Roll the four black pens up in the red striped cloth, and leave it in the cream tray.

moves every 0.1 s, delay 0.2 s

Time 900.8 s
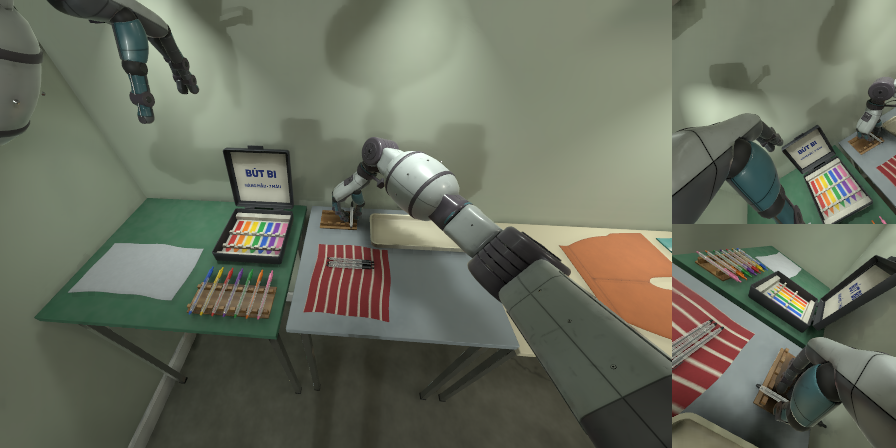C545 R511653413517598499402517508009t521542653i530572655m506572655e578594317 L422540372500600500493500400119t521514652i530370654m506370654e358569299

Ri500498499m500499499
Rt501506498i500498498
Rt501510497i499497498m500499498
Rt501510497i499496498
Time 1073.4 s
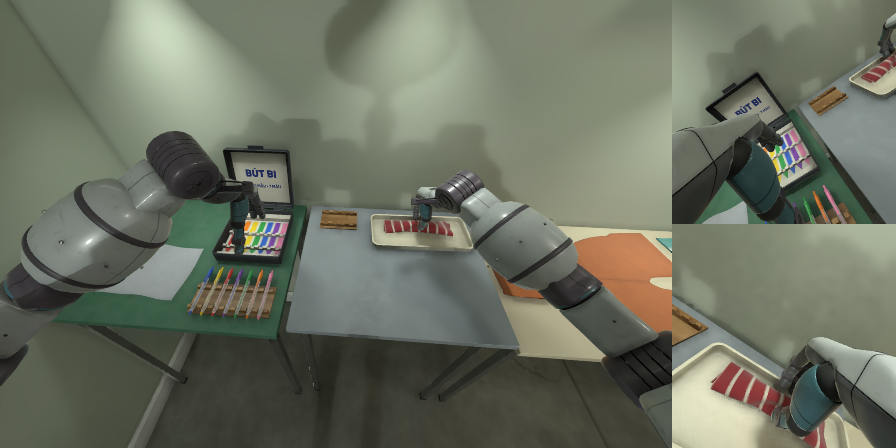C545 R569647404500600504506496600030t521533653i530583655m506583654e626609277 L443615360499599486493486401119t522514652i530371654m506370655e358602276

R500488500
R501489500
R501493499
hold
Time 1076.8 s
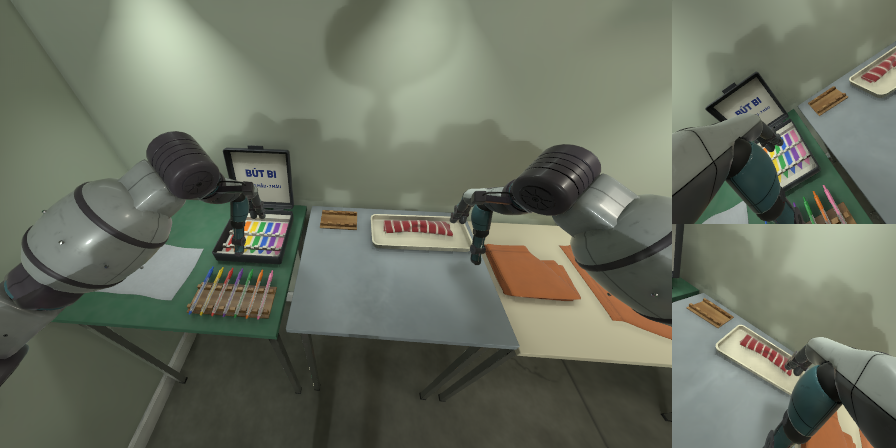C545 R578615355500600490507510599119t521486652i530630654m505630654e652591253 L443615360499599486493486401119t522514652i530371654m506370655e358602276

hold
hold
hold
hold
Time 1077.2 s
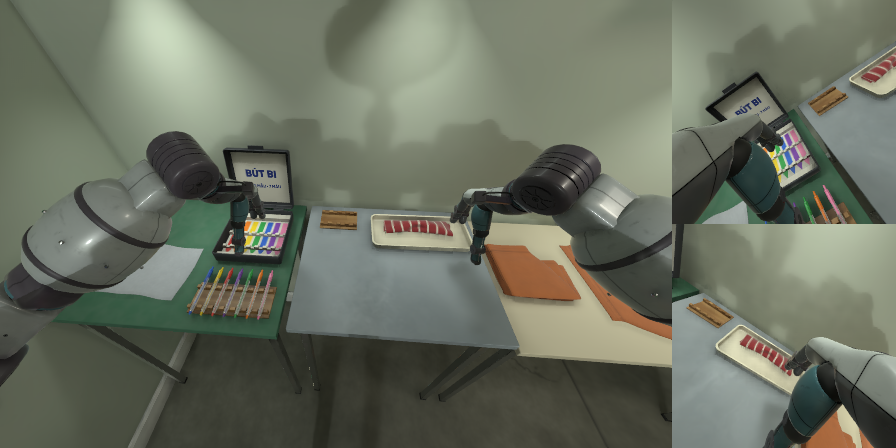C545 R578615355500600490507510599119t521486652i530630654m505630654e652591253 L443615360499599486493486401119t522514652i530371654m506370655e358602276

done
